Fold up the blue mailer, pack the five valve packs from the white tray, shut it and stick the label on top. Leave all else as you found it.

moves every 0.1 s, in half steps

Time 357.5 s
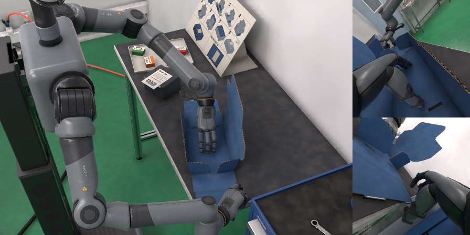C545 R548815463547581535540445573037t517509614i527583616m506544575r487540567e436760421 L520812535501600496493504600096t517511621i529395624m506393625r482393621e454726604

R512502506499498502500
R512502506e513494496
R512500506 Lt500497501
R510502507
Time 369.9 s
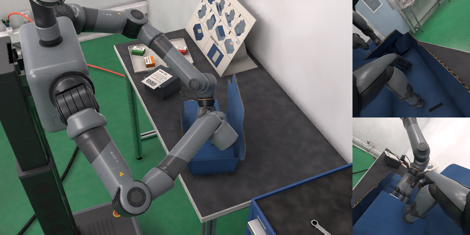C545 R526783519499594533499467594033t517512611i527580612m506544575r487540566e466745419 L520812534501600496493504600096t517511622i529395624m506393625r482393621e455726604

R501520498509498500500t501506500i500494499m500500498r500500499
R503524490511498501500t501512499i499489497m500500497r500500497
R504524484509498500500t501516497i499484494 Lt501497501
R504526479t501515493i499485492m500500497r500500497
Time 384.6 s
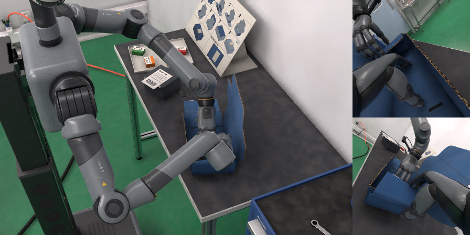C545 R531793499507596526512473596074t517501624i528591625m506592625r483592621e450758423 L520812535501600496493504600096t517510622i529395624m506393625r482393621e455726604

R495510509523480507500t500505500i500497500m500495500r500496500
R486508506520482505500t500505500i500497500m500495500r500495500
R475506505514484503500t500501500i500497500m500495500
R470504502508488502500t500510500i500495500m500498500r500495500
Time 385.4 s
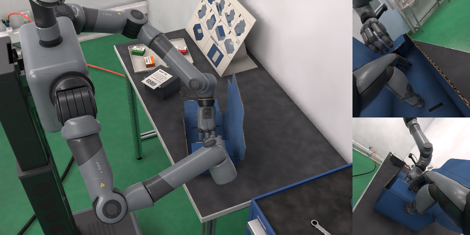C545 R524795500498591542496458591044t515518624i526575624m506581624r484583621e448760425 L520812534501600496493504600096t517511622i529395624m506393624r482393621e454726604

Rt502509498i500496499m500493500r501489500 Lt500497500
Rt502503499i500499500m500496500 L496512503
Rt502503500m500500501
Lt500497501
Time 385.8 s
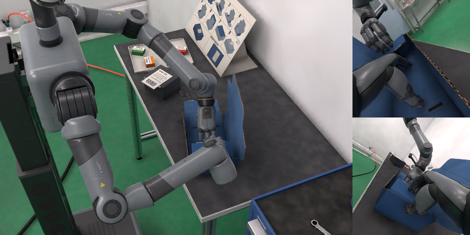C545 R524795501498591542496458591041t516517623i526573624m506576624r485573621e449760425 L520812535501600496493504600096t517511621i529395624m506393625r482393621e454726604

Rt501503500i500501500r500499500
Rt501503500i500502500
Rt501502500m500501500 L498514504
Rt501501500i500502501 L498514504
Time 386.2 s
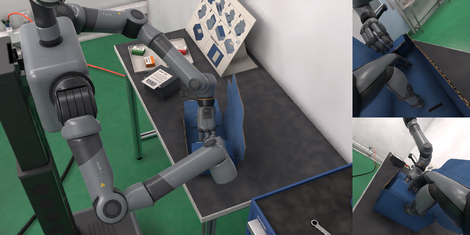C545 R524795501498591542496458591044t516515623i526575624m506576624r485572621e449759425 L520812534501600496493504600096t517511622i529395624m506393625r482393621e454726604

hold
Rt501501500
Ri500501500
hold
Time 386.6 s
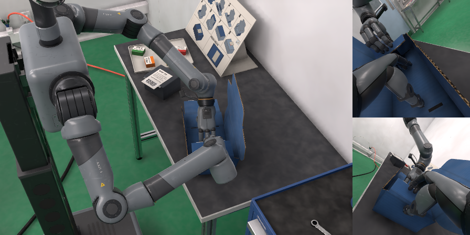C545 R524794501498591542496458591046t516514623i526576625m506577624r485572621e449759425 L520812535501600496493504600096t517511622i529395624m506393625r482393621e454726604

hold
hold
Rt501501500
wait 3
Lm500502500
hold
hold
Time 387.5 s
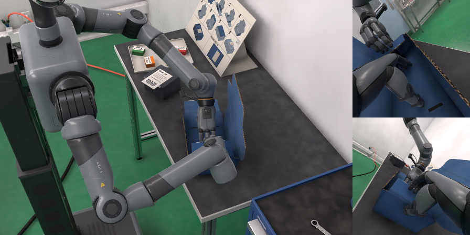C545 R524794501498591542496458591047t515513623i526577625m506577624r485572621e449760425 L520812535501600496493504600096t517510622i529395624m506393624r482393621e454726604

hold
R503500499
R503500495 Lt501498500
R504500493 Lm500502501
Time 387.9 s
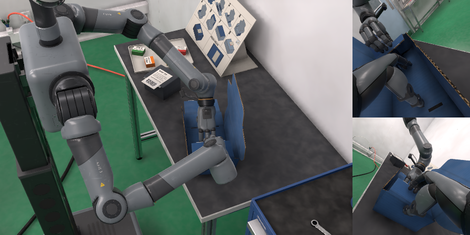C545 R524794500498591542496458591047t516514623i526577625m506578624r485572621e449759425 L520812535501600496493504600096t517510622i529395624m506393624r482393621e455726604

R504500493 Lt501497500
Rt501496500i501507500m500507500r499506500 Lt501497501
Rr499513500
hold
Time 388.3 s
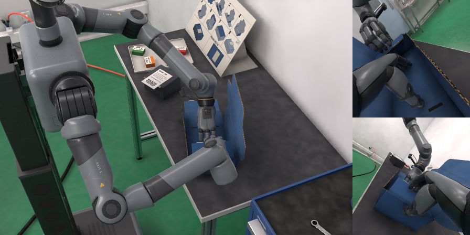C545 R524794499498591542496458591056t517511623i527583625m506583624r484581621e448759424 L520812535501600496493504600096t517511622i529395624m506393624r482393621e455726604

Rt500498500r499506500
Rt500498500i500501500r500502500
Rm500501501
R497500501t500499500
R502502501 Lm500502501
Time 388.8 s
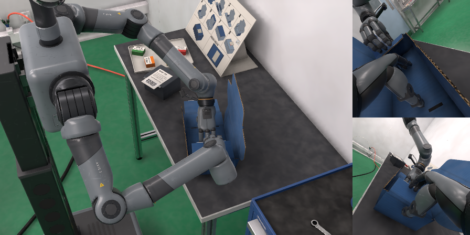C545 R523794499498591542496458591059t517509623i527584625m506585625r484585621e448759424 L520812535501600496493504600096t517511622i529395624m506393624r482393621e455726604

hold
hold
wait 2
Rm500500499
hold
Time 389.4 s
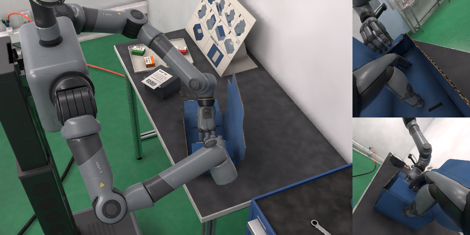C545 R524794499498591542496458591059t517509623i527584625m506585625r484585621e448759424 L520812535501600496493504600096t517510622i529395624m506393625r482393621e454726604

Rm500499499
Lt500498500
hold
hold
Rm500500501 Lt500497501
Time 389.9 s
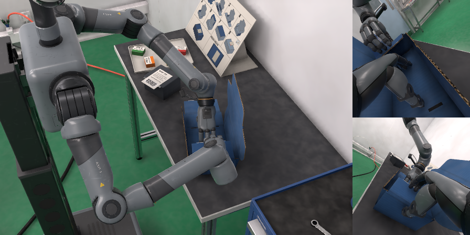C545 R524794499498591542496458591059t517509623i527584625m506585624r484585621e448759424 L520812535501600496493504600096t517510622i529395624m506393625r482393621e454726604

hold
hold
hold
Rm500499500
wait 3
Lt501498500m500502500
hold
hold
Lt501497501
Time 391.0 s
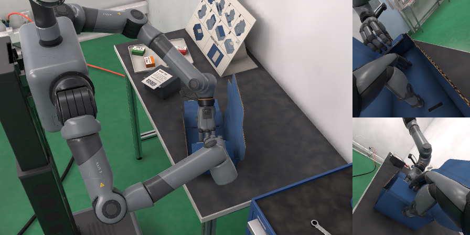C545 R524794499498591542496458591059t517509623i527584625m506585625r484585621e448759424 L520812535501600496493504600096t517511622i529395624m506393624r482393621e455726604

hold
Rm500499500
Lm500502501
R496500503
R488500505
R483502507m500499500
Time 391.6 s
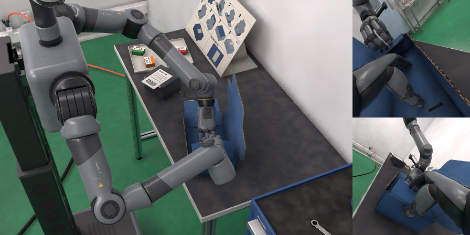C545 R522794500498591542496458591059t517509623i527584625m506584625r484585621e447759424 L520812535501600496493504600096t517511622i529395624m506393624r482393621e455726604

R481502506 Lm500502501
R487502504
Lt500497500
Rt500501500
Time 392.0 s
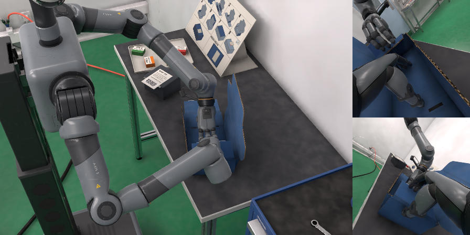C545 R520794501498591542496458591060t517508623i527584625m506584625r484585621e445759423 L520812535501600496493504600096t517510622i529395624m506393625r482393621e455726604

hold
Rm500501500
Rt501502500 L496500507501498503500
L495478515501494503500t500498501
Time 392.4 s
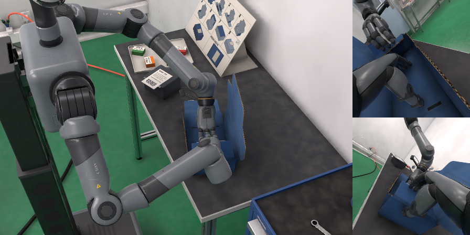C545 R520794501497591542496458591059t517508623i527584625m506585625r484585621e445760423 L520812536500600497492503600096t517508622i529395624m506394625r482393621e454726605

R502500501 L495444522502490501500t500501501
L494414529504484502500t500504500m500499499e490434551
L491402531504476502500e484420554
L490402529502470501500t500503499e475418554
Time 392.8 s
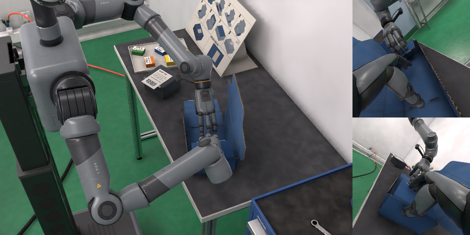C545 R520794501497591542496458591059t517509623i527584625m506585625r484585621e445759423 L518793542500600499477501597096t517512622i529395624m506394624r482393621e452713615

Rm500499500 L491402527499466502500m500499500e471420548
L493400528499464502500t500501500
Rt499501501 L494400524502464501500
L495404520502464501500
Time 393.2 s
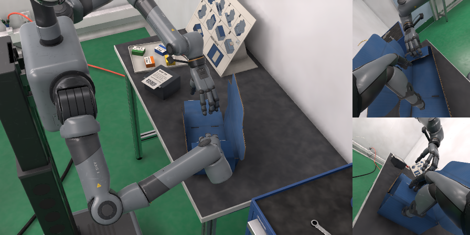C545 R520794501497591542496458591059t517509624i527584625m506585625r484585621e445759423 L517772547500600500452500588096t517513622i529395624m506393624r482393621e445696625

L498406517499462502500
Rt500501500 L504410513499464502500e474444511
L512414513500464500500e479448505
L517416511500464500500e482454500
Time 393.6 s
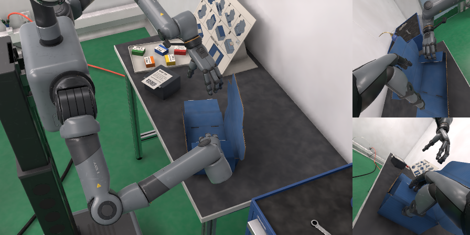C545 R520794501497591542496458591059t517509624i527584625m506585625r484585621e445759423 L518752551500600499430501571096t517513622i529395624m506393624r482393621e438683628

L520422510499464502500
Rt500501499 L525430508502464501500
L546442507502464501500
L568458508500466500500
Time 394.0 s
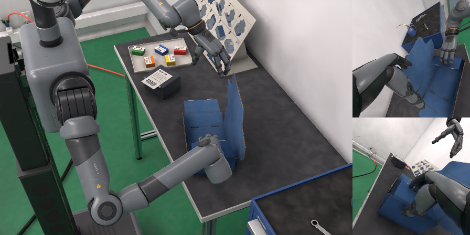C545 R520794501498591542496458591059t517509623i527584625m506585625r484585621e445760423 L526738553500600499413500549096t517513622i529395624m506393624r482393621e438676626

L581488508500476500500
L584522507500488500500e549514462
L561544504
Rt500500501m500499500 L528550503
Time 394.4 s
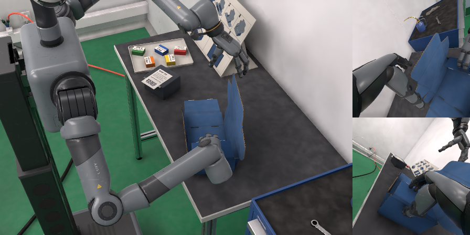C545 R520794501497591542496458591058t517510623i527584625m506585625r484585621e445760423 L541742554499600499409499542096t517513622i529395624m506393624r482393621e447679618

Rt500499500 L490538502501500498500
L462516499
L447504498498502495500
L444504501496506491500
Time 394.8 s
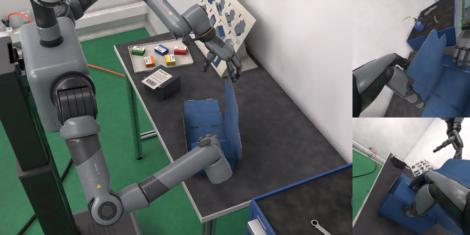C545 R520794501497591542496458591059t517509623i527584625m506584625r484585621e445760423 L533746554502600499409502542096t517513622i529395624m506393624r482393621e444680622

L444510501495510488500
L446512500493510487500
L451514500492510489500
L453516501492510489500e460516531
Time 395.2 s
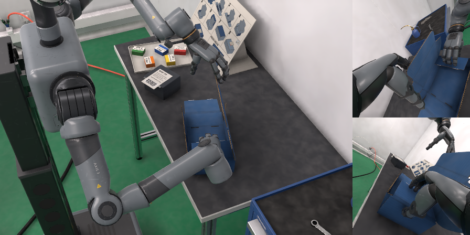C545 R520794501497591542496458591059t517508623i527584625m506584624r484585621e445760423 L522748553511599493414513549096t517513622i529395624m506393624r482393621e435684630

Rm500501500 L457516501492508489500
L464516500492508489500
L478512500495508493500
hold
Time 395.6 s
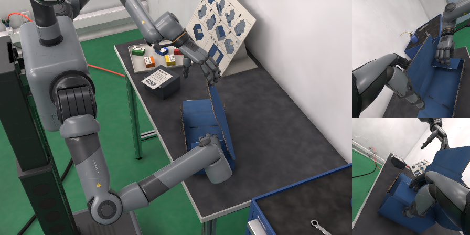C545 R520794501497591542496458591059t517508623i527584625m506585624r484585621e445759423 L516751553518598488418521552096t517513622i529395624m506393624r482393621e427688636

Li500498499
hold
hold
L513492502502500501500i500496499
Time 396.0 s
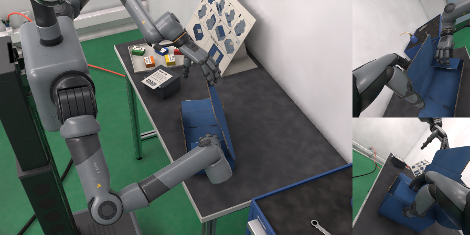C545 R520794501497591542496458591060t517508623i527584625m506585624r484585621e445759423 L516751553517598488418521553096t517513622i529396624m506393624r482393621e427688636

L529482504504504505500
L537456503507508508500i500497499
L530430499512512513500i500501500
L504434493513520514500
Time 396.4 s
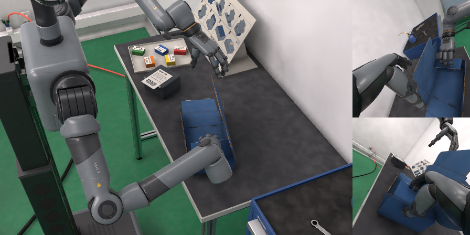C545 R520794501497591542496458591060t517508623i527584625m506585624r484585621e445759423 L523740554510599494421512560096t517513622i529394623m506393624r482393621e432677630

L472458488510528512500i500501500
Rm500499500 L444484487508532511500
L422504485507532508500
L415524482506532505500e477500511
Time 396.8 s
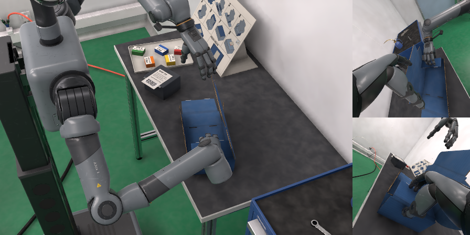C545 R520794501497591542496458591059t517508623i527584625m506584624r484585621e445759423 L509738550502600498437503577096t517513622i529394623m506393624r482393621e430672630

L416540475504530505500e482506509
L427556467501526503500e495516509
L438570467499522502500e509522505
L447578467499520502500
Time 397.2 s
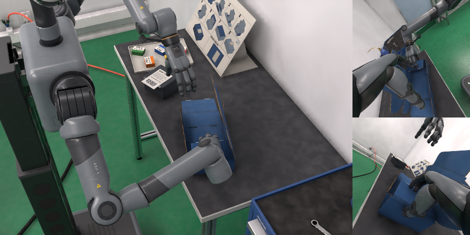C545 R520794501497591542496458591059t517508623i527584625m506584624r484585621e445759423 L494751544501600499452501588096t517513622i529394623m506393624r482393621e428675631

L454582468499520502500
L462588469500520500500
Rm500500501 L473592473500520500500
L486596479498518504500e539548484
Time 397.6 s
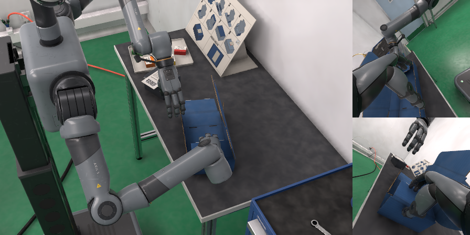C545 R520794501497591542496458591059t517508623i527584625m506585625r484585621e445759423 L487770537500600499466500594096t517513622i529394623m506393624r482393621e435684630

L496596487496512507500e539548480
L499596493497508510500e539552477
L500598496497506510500
L499588497496506507500
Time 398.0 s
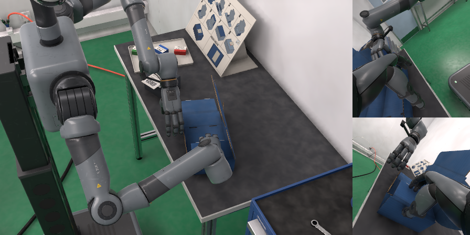C545 R520794501497591542496458591059t517508623i527584625m506585625r484585621e445759423 L486792535492600497472500596096t517513622i529394623m506393624r482393621e444696625

Rm500500499 L500566500497504505500
L502536501498502504500
hold
L500500500
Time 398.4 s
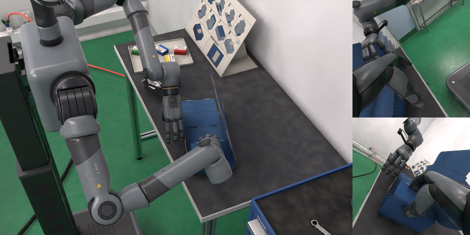C545 R520794501497591542496458591059t517508623i527584625m506585624r484585621e445759423 L486799535490599496474501597096t517513622i529394623m506393624r482393621e446702623

hold
hold
L504498502
L510498503
L514498503
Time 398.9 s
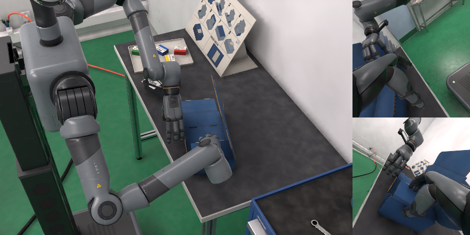C545 R520794501497591542496458591059t517508623i527584625m506585624r484585621e445759423 L487798536490599496474501597096t517513622i529394623m506393624r482393621e446702623

L517500502
L514500503
L513500502
Rm500500501 L508500502r500500499
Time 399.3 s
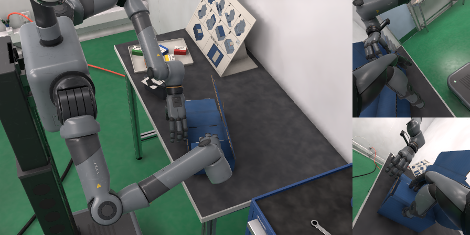C545 R520794501497591542496458591059t517508623i527584625m506585624r484585621e445759423 L490798536490599496474501597096t517513622i529394623m506393624r482393621e447703622

hold
hold
hold
hold
R499502502498498499500t500505501i500496500m500496500r500496500
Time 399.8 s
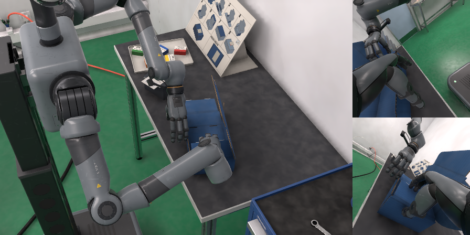C545 R520794501497591542496458591060t517508623i527584625m506585625r484585621e445759423 L491798536490599496474501597096t517513622i529394623m506393624r482393621e447703622

R499504502492494498500t500505500i500498500m500499499
R497506501485490499500t501510500i500496500m500497499r500494500
R498508504483494498500t501514499i500494500m500496499
R499510506483498498500t501514498i500493499 Lr500500501
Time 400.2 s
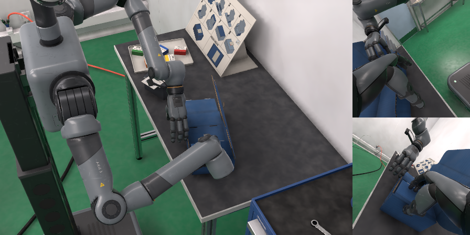C545 R519795501497594534491466594048t517516623i527580625m506583624r485579621e448758423 L491798536490599496474501597096t517513622i529394623m506393624r482393621e447703622

R500510509483500498500t501513498i499492499m500494500r500498500
R498510508483500498500t501508499i499493499m500495500r500496500
R499510506483500498500t500503500i500496500m500497500r500498500 Lr500499500
R498512504483500498500t500497501i500500501
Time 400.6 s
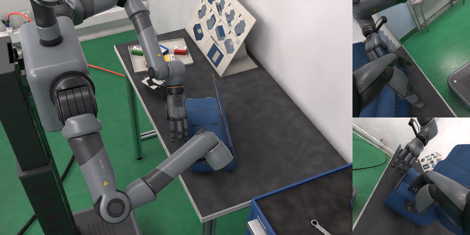C545 R519797502498598521491479597035t517524622i526575624m506577624r485576621e451756422 L491798536490599496474501597096t517513622i529394623m506393624r482394622e447703622

R499516502483500498500t500493501i500502500r500501500 Lr500499499
R502516501485500499500t500493501i500503500 Lr500499499
R503514499487500498500t500497501i500501500m500498501r500499500
R501512498489500499500i500499500
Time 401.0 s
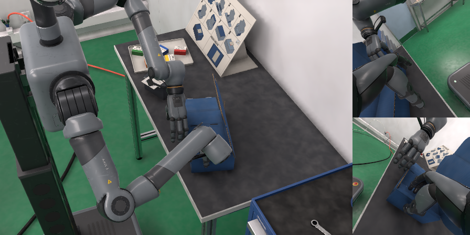C545 R519800502499599510490490599043t517517624i526577624m506577624r485576621e453756422 L491798536490599496474501597096t517513622i529394623m506393624r482393621e447703622

R499510497489500499500t500501500
R499508497m500498500
hold
hold
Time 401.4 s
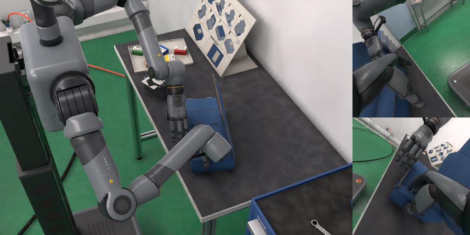C545 R519802501499600506490494599041t517518624i526575624m506576625r485575621e454755423 L491798536490599496474501597096t517513622i529394623m506393624r482393621e447703622

Rt500502500i500499500r500498500
R501506498496500498500r500495500
R501510498494500499500t500507499i500497500m500497499
R501510498491500500500
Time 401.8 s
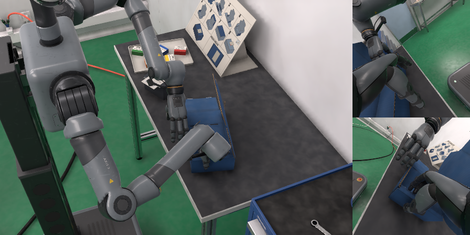C545 R519802501500600504490496599037t517521624i526574624m506575625r485572621e454755423 L491798536490599496474501597096t517513622i529394623m506393624r482393621e447703622

R498512499491500500500t500506499i500497500m500497500r500497500
R499512497491500500500t500504499i500497500r500498499
R499510497492500498500i500497500m500498500
R500510496494500499500t500503500i500497500m500498500r500499500
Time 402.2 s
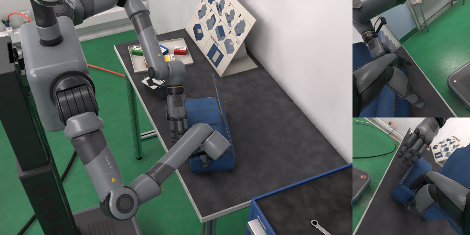C545 R519805500501600497490503599028t517527622i526571624m506572624r485569621e456755423 L491798536490599496474501597096t517513622i529394623m506393624r482393621e447703622

R500510496m500497500
R501508494t500502500i500498500
R501504494506500501500t500504500i500497500m500497500r500499500
R501502494509500500500t500505499i500496499r500498500
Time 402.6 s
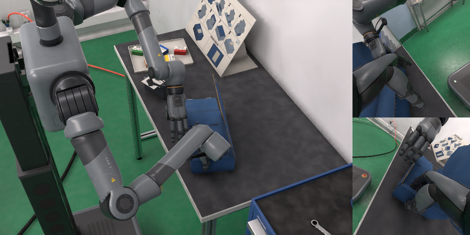C545 R519806499500600498490502600024t517529623i526570625m506569624r485568621e455755423 L491798536490599496474501597096t517513622i529394623m506393624r482393621e447703622

Rt501505499i500495499m500497499
Rt501506499i500495499m500496499
Rt501506499i500495499m500496499r500498499
Rt501507498i500495499m500496499
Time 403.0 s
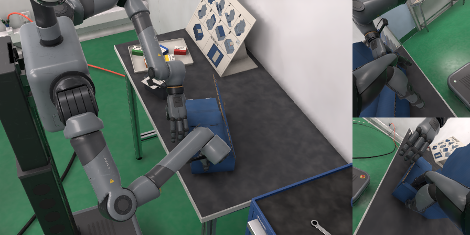C545 R520806499500600500490500600019t517532622i525567624m506567624r486567621e454755422 L491798536490599496474501597096t517513622i529394623m506393624r482393621e447703622

Rt501509498i500494499m500496499 L500500500
Rt501509498i500494499
Rt501509498i500494499m500496500
Rt501509497i500493498m500496499 Lr500501500
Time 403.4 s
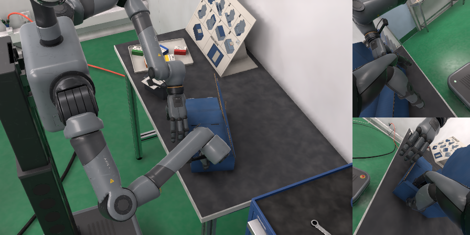C545 R520806499500600500490500600010t518537622i525564624m506564624r486566620e454755422 L491798536490599496474501597096t517513622i529394623m506393624r482393621e447703622

Rt500509497i499492498m500495499 Lr500501500
Rt500509497i499492498m500495499r500499500
Rt501509497 Lr500499500
Rt501510497i499492498m500496499 Lr500499500
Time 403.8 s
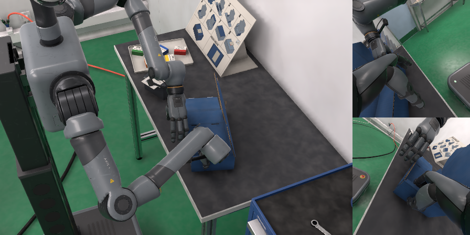C545 R520806499500600500490500600005t517539621i525561624m506561624r486565620e454755422 L491798536490599496474501597096t517513622i529394623m506393624r482393621e447703622

Rr500499500
Rm500496499
R498498499t501511496i499491497m500495498 L500500500
Rr500499500
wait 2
R498502499t503518492i499487495m500493497r500498500
R498506499t503520492i499486495m500492497
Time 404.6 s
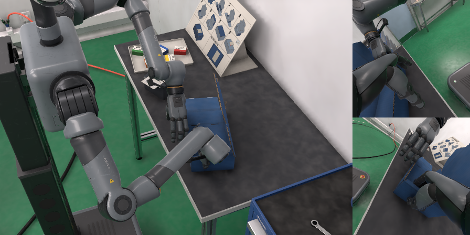C545 R519806499500600500490500600004t517540621i525560624m506560624r486563620e454755422 L491798536490599496474501597096t517513622i529394623m506393624r482393621e447703622

R500510500r500498500
R500512500t503521491i499485494m500492497r500498500
R500514500t503522490i499485494m500492497r500498499
R500512500499500502500r500497499
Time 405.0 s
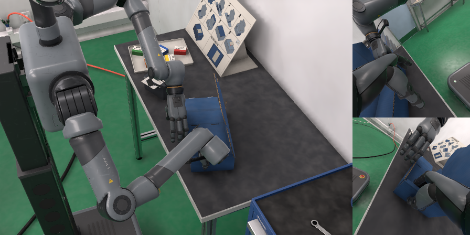C545 R519807499501600501490500600003t517540621i525560624m506560624r486561620e454755422 L491798536490599496474501597096t517513622i529394623m506393624r482393621e447703622

R500512500
hold
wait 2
Lm500501500
Lm500512501r501507501
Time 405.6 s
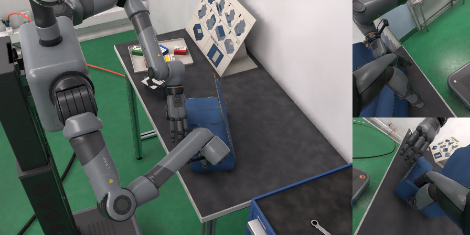C545 R519807499501600501491500600003t517540621i525560624m506560624r486560620e454755422 L491798536490599496474501597096t517513622i529394623m506393624r482393621e447703622

Lm500543489r503532499
Li500501501m500558465r505561475
Lm500545456r504557450
Lm500521466r502533453
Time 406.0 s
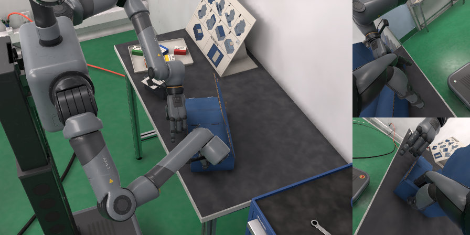C545 R519807499501600501490500600003t517540621i525560624m506560624r486560620e454755422 L491798536490599496474501597074t517513622i529394624m506451594r487453598e447703622

Lr500508473
Lm500502493r500501492
Lm500501495r500500495
L504498497501498498500m500500496r500499496
